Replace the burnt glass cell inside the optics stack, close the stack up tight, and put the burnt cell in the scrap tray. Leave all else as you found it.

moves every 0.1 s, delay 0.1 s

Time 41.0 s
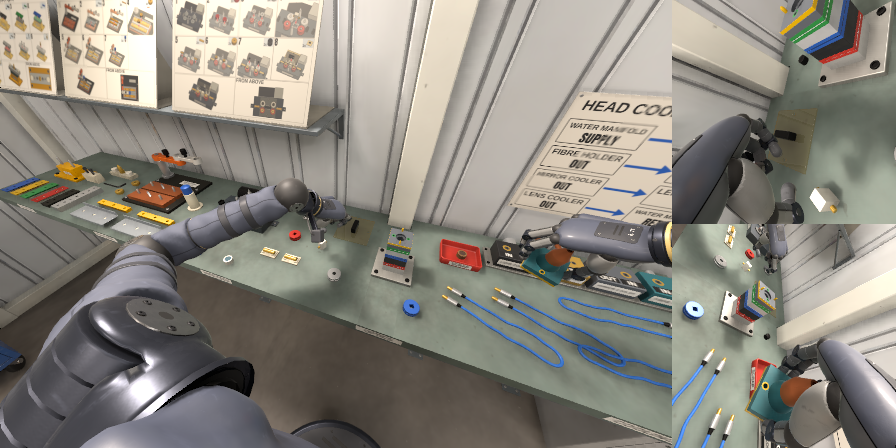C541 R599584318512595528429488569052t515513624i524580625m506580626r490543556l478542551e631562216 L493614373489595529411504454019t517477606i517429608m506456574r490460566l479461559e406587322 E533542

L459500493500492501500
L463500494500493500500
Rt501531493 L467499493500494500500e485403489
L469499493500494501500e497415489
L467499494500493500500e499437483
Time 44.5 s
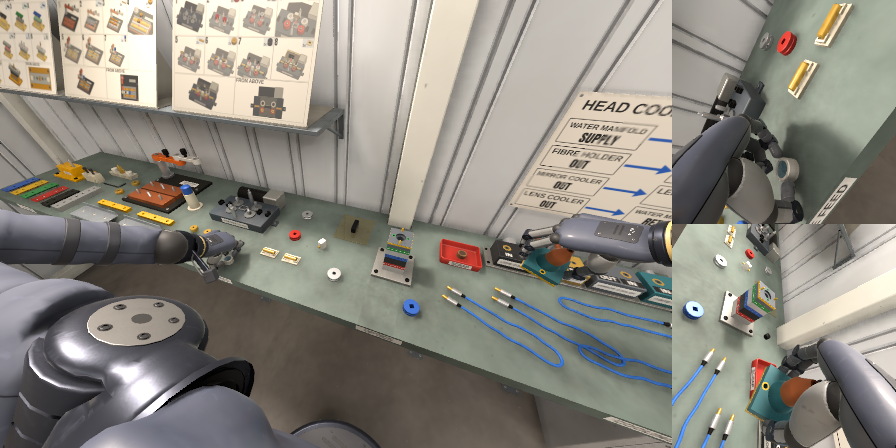C541 R599584318512595528429488569052t515513624i524580625m506580626r490543556l478542551e631561216 L418632358476595520444503417016t517475606i517431607m506456574r490460566l479461559e378532284 E533542

L500501500t500498500i500505500
Lt500497500i500505500
Lt500497500i500502500
Lt500498499i500503499
Lt501494497i501507497m500500497r500500497l500500498
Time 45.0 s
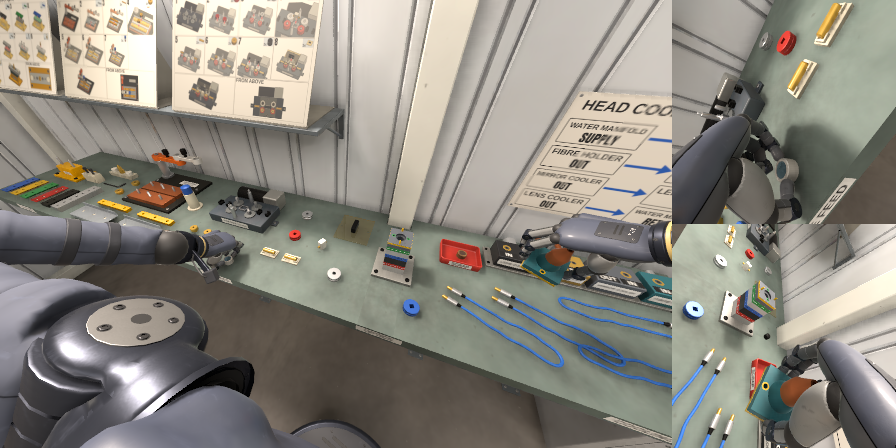C541 R599584318512595528429488569052t515513624i524580625m506580626r490543556l478542551e631561216 L418633358476595520445503417012t517473607i517435608m506456574r490460566l479461559e378532284 E533542

Lt501490495i502511494
L501490500i502510495m500500497r500500497l501500497
L502477500t501488496i502512495m500500497r500500497
L511468501m500500497l501499498
L523465504499501500500m500500497r500500497l500500498
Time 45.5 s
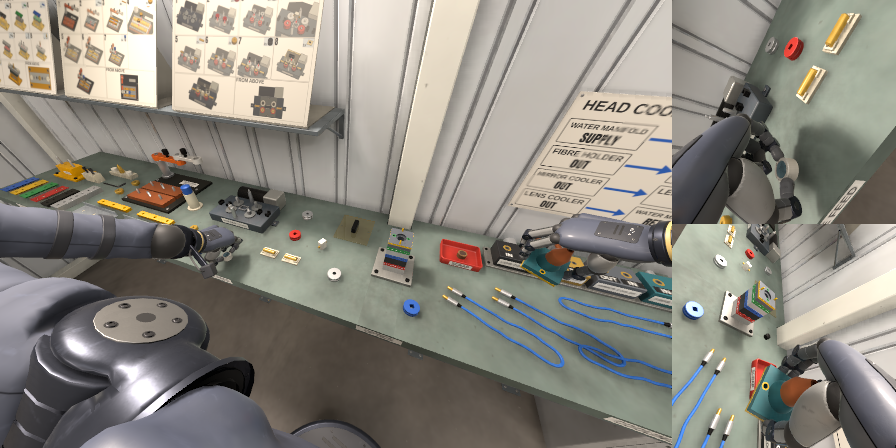C541 R599584318512595528429489569052t515513624i524580625m506580626r490543556l478542551e631561216 L419626358476595520445503417011t517472607i518436608m506456570r490460562l479461556e379528283 E533542

L536473507t501488495m500500497r500500497l500500498
L545484510500501500500
L549491511m500500497r500499497l500499498
L550493511500501499500
L550492509500503499500
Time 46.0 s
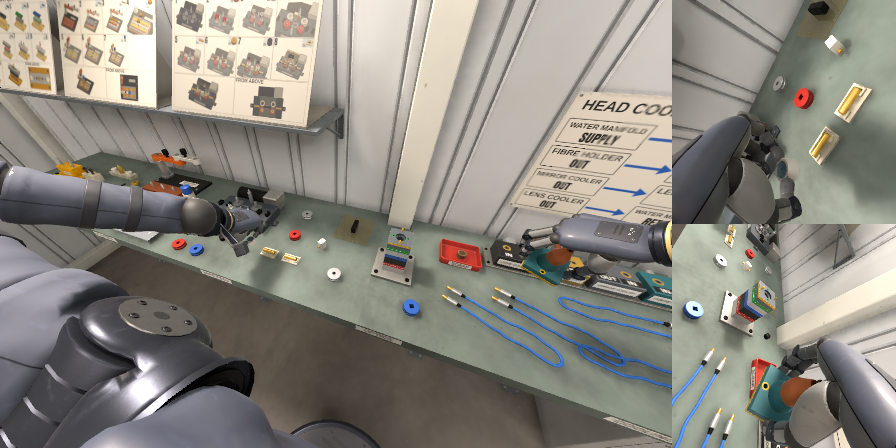C541 R599584318512595528429489569052t515513624i524580625m506580626r490543556l478542551e631561216 L440616363476595520443503418010t517472607i518436608m506456565r490460558l479460553e383524292 E533542

L551491507501503500500m500499498r499499499l500499498
L551490505501504500500
L550489503500506500500
L549487500500508500500r500498499
L549485497501510499500
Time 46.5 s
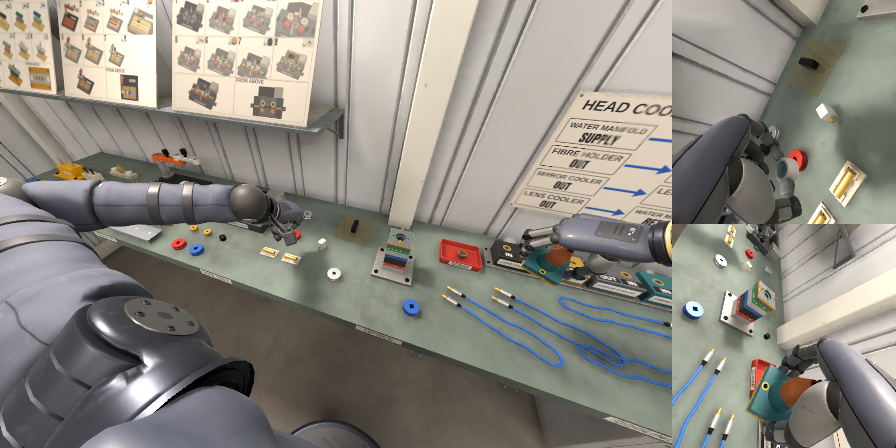C541 R599584318512595528429489569052t515513624i524580625m506580626r490543556l478542551e631561216 L468610366478595521437503423011t517472607i518436608m506455563r490458556l478459551e386547309 E533542

L549484493501512499500
L548483490500513500500
L547482489500514500500
L547482488500515500500
L547483487500515500500e543519525
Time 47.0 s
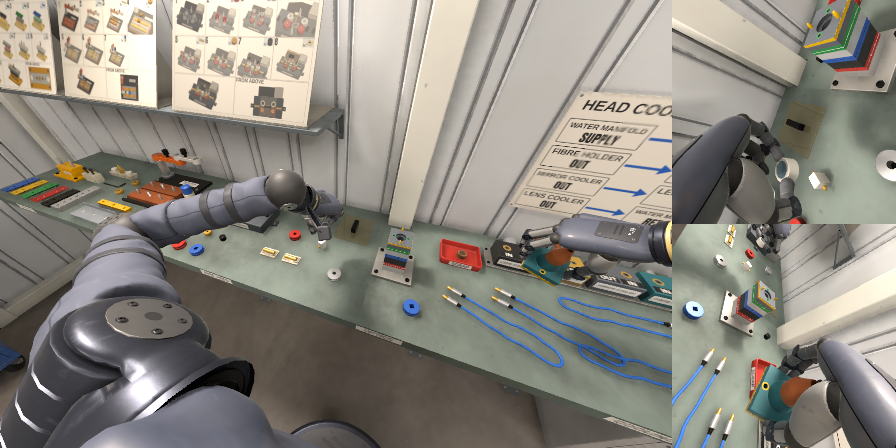C541 R599584318512595528429489569052t515513624i524580625m506580626r490543556l478542551e631561216 L494601362484595526420504440011t517472607i518436608m506455563r490457556l478459551e402575324 E533542

L546483487500515500500
L546484488500515500500
L547487489500514499500
L547491491500513499500
L547495493500512500500
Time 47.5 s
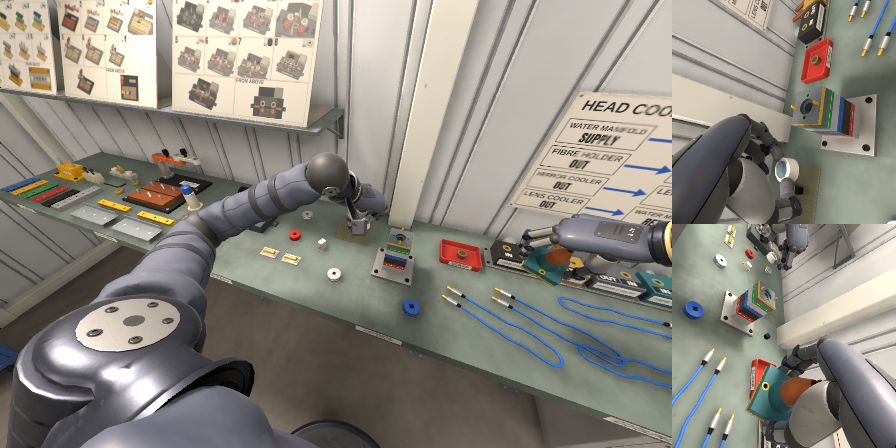C541 R599584318512595528429489569052t515513624i524580625m506580626r490543556l478542551e631562216 L520594356492595529407503464011t517472607i518436608m506455563r490457556l478459551e427583336 E533542

L546500495500511500500
L544505496501509499500
L531512497501506499500
L515518499500504499500
L504515500
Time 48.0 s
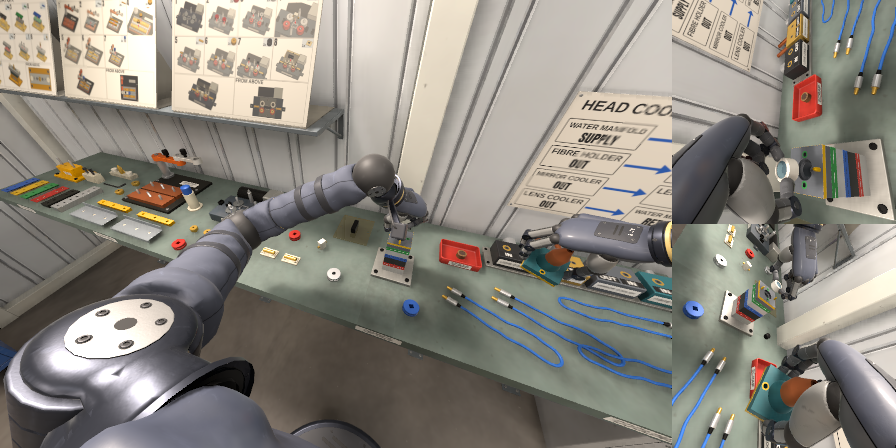C541 R599584318512595528429488569052t515513624i524580625m506580626r490543556l478542551e631562216 L541596354496595531402503479011t517472607i518436608m506455563r490457556l478459551e447586340 E533542

Rt500531493 L500506500
hold
hold
L499501500
L499503501
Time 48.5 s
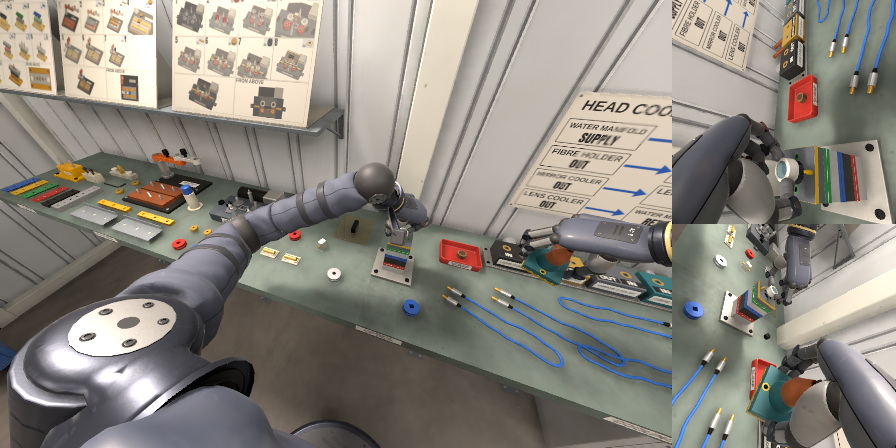C541 R599584318512595528429488569052t514513624i524580625m506580626r490543556l478542551e631562216 L541599354497595531402504480011t517472607i518436608m506455563r490457556l478459551e447588339 E533542

L499505501
L499505500
L499505500
Rt503531493i499485498 L500504500
hold
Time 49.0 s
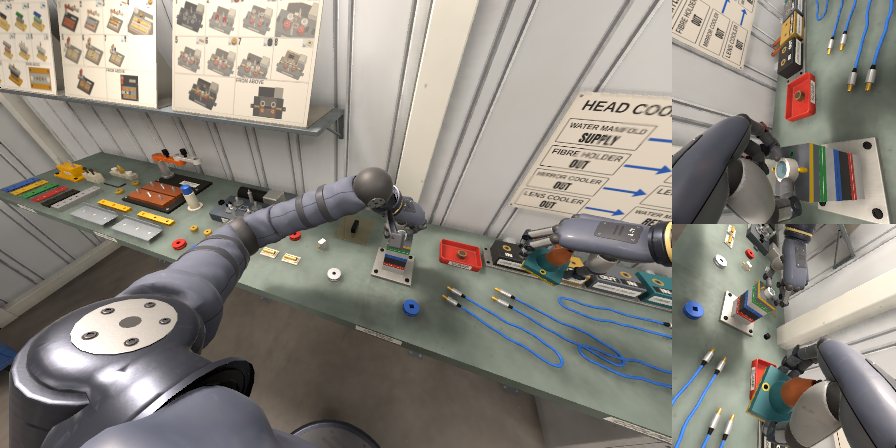C541 R599584318512595528429488569052t514513624i524580625m506580626r490543556l478542551e631562216 L541602355497595530402504480011t517472607i518436608m506455563r490457556l478459551e446589339 E533542

hold
hold
R490499506499498500500 L500500499t500494497i501506497
R478500513497496501500 L500501499t500500499i500501500
R468500520495494501500 L499501500t500502500i500499500
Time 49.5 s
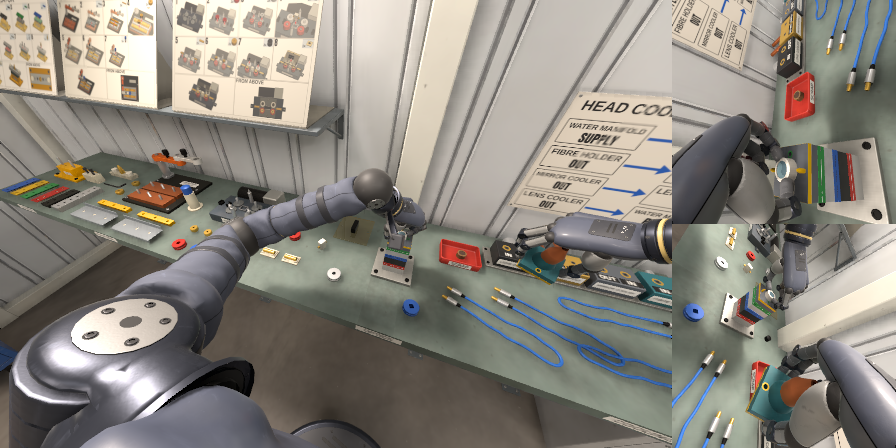C541 R596584320511595527427489568052t514513624i524580625m506580626r490543556l478542551e631562218 L541602355497595531402504480011t517472607i518436608m506455563r490457556l478459551e446589339 E533542

R464501523494492501500 L499499501t500503500i500497500
R461500525494491501500 L499488500t500504501i500496500
R460500525494492501500 L497478499t499508500i499491499m500501503r500501502l500501501
R459501525494492501500 L486474497500502500500t499506500m500500506r500503503l501503503
R459501525494492501500 L472476495500504500500m500500506r500501505l501502505
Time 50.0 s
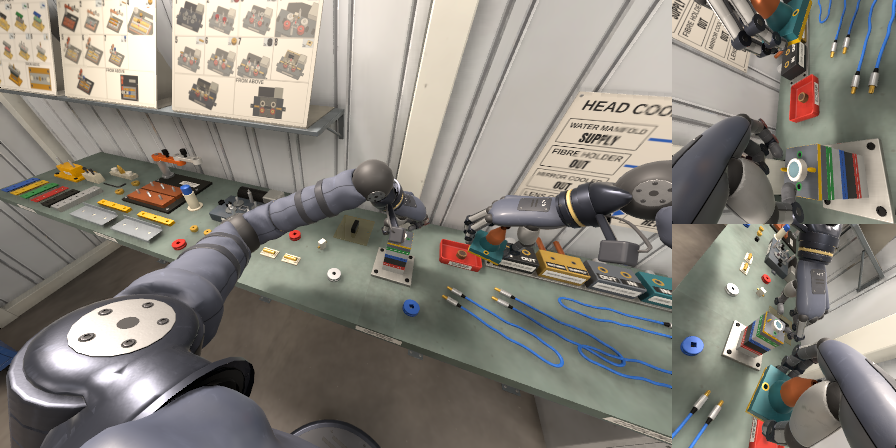C541 R576585332506598517419495558052t514513624i524580625m506580626r490543556l478542551e624560239 L540597354498595531402504481021t517479607i517429608m506456564r490458557l478459551e446587340 E533542

R459500525494492501500 L458485492500506500500i500499500m500500506r500501503
R459500525494492501500 L449493490500507500500m500501505r500499505
R459500525495491501500 L446498490500508501500m500501504r500501505l500499503
R460501525495491501500t504531493 L446499490500508501500m500500503r500501505l500500504
R462504524494492501500 L448499490499508500500l500500503
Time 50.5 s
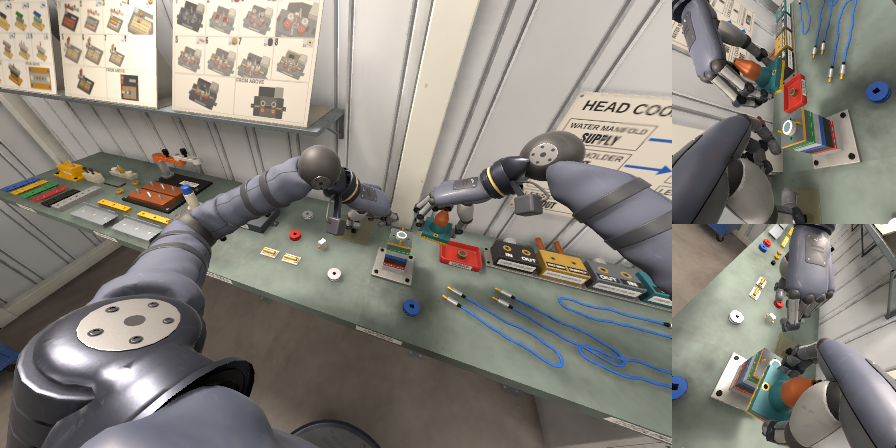C541 R554586345502600507410499544052t514513624i524580625m506580626r490543556l478542551e608558262 L517591350501595532400504493024t516481607i517426607m506457573r490459564l479460557e424582336 E533542

R466507521495493501500 L451499490499507500500
R477512514497496501500 L459499492499506500500
R489516506499498500500 L471499494500505501500
R498512502 L486499496
hold
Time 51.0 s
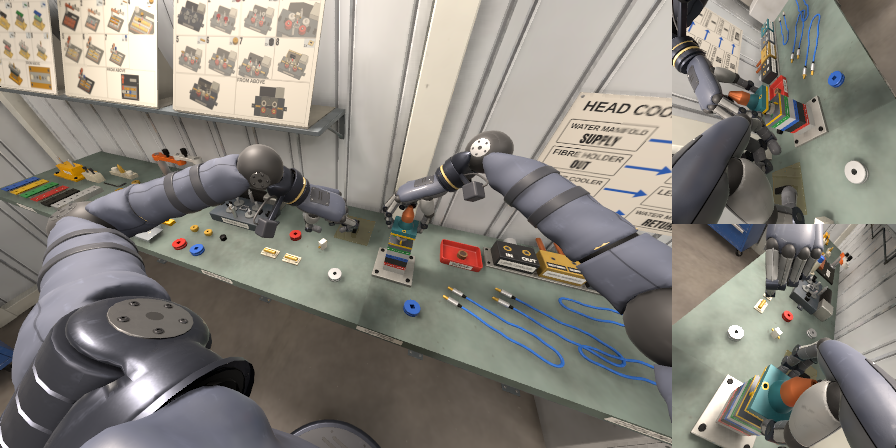C541 R542592353501600500407501536052t516513624i524580625m506580626r490543556l478542551e592558275 L496591346504595531400503504025t516481607i517426607m506456574r490460566l478461559e396565320 E533542

L500500500
hold
R499498499 L499500500
R499498499
R499501500500499501500
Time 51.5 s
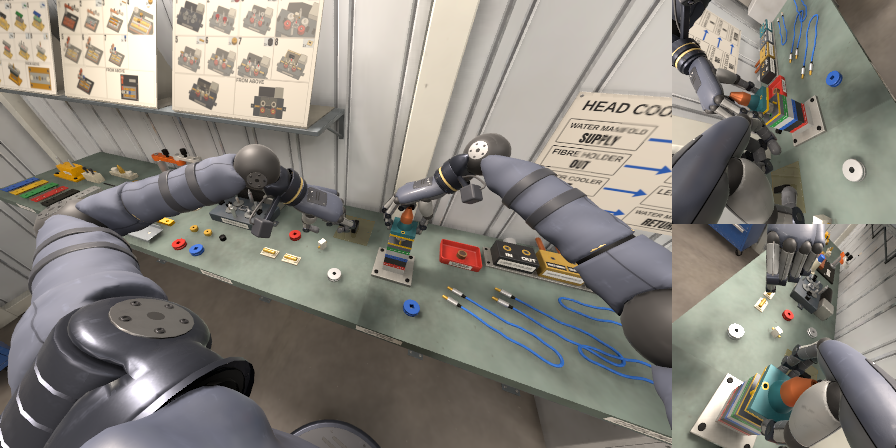C541 R542593353501600500407501536052t516513624i524580625m506580626r490543556l478542551e591558275 L495591346504595531400503504025t516481607i517426607m506456574r490460566l478461559e394563318 E533542

R500506500500497501500
R500509500499497500500
R499509499
R499508499
R500508499t501531493
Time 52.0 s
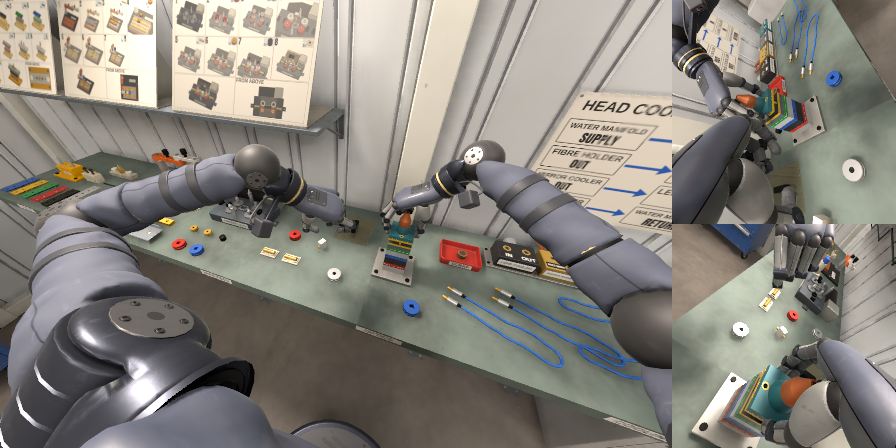C541 R541596353500600499406501533052t516513624i524580625m506580626r490543556l478542551e590560275 L495591346504595531400503504025t516481607i517426607m506456574r490460566l478461559e394563318 E533542

R500506499
hold
R500501499
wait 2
R500502500t504545485i498477495m499478493
R500504500t506554477i498471493m499473490
R500506500t506555476m499472490
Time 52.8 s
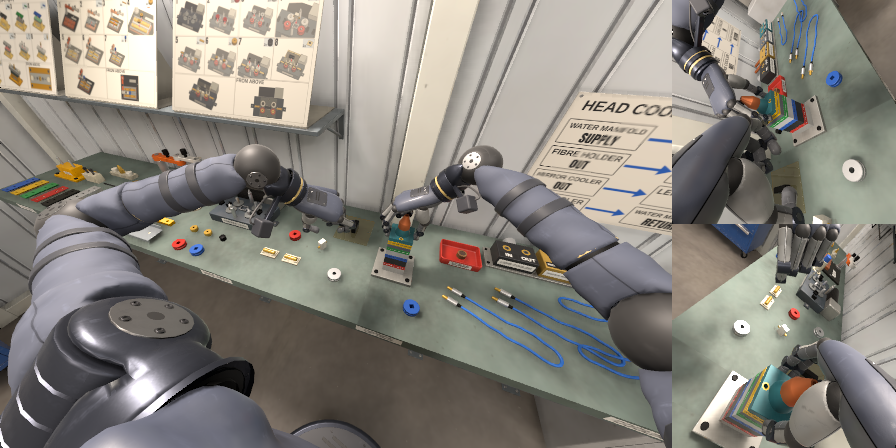C541 R541598353500600499406500533051t515513624i524580625m506580625r490543556l478542551e590561275 L495591346504595531400503504025t516481607i517426607m506456574r490460566l478461559e394563319 E533542

R500510500t507557475i497469492m500471490
R500513500
R500516500
hold
R499514500
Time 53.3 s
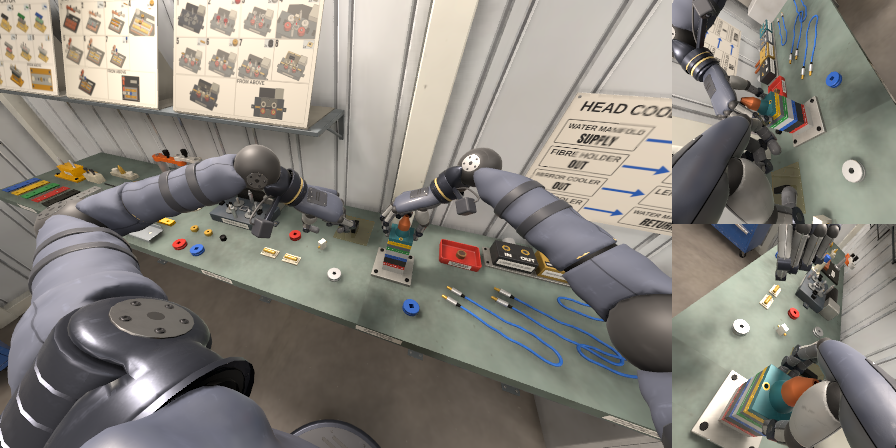C541 R541599354500600500406500534051t514514624i524580625m507580625r490543556l478542551e590562276 L495591346504595531400503504025t516481607i517426607m506456574r490460566l478461559e394563319 E533542

R499509500 L500501502
R499504500499499500500
R499499500
R499496499
R499496499
R500496499
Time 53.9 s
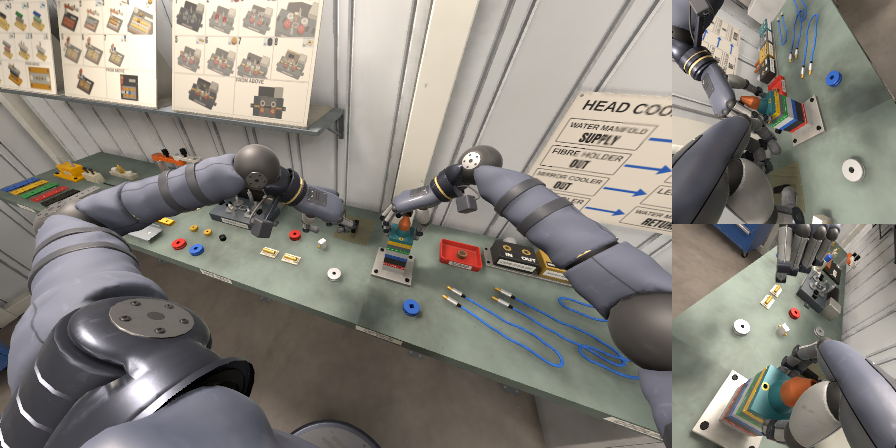C541 R541598353501600499406501533051t515513624i524579625m507580625r490543556l478542551e590561275 L495591345504595531400503504025t516481607i517426607m506456574r490460566l478461559e393563318 E533542

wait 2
R499498499t502532492i499484497m499484496
R499499499t499500500i500499500m500499500
Rt500499500i500502500m500501500
Rt500498500i500503500m500503500
Rt500498500i500504500m500504500
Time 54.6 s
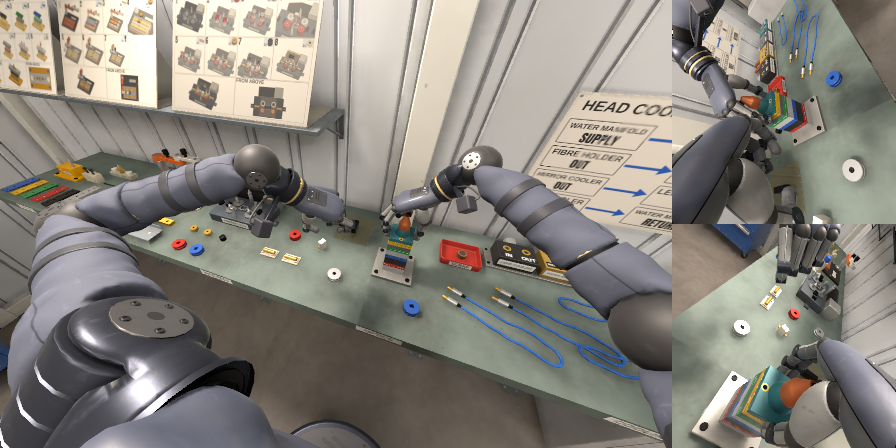C541 R541598353500600500406500533056t515510625i524581625m507581626r490543556l478542551e590561275 L495591346504595531400503504025t516481607i517426607m506456574r490460566l478461559e394563318 E533542

R501498499t501492499i500507500m500508500r500499502l500499501
R501488499t501486499i500515500m500514500r500497503l500498505
R501476499t500485499i499515500m500517499r500498506l500499504
R502465495502501500500t500491500i500511500m499511500r500499504l500499503
R506461488504502500500i500502500m499503500r500500503l501499504
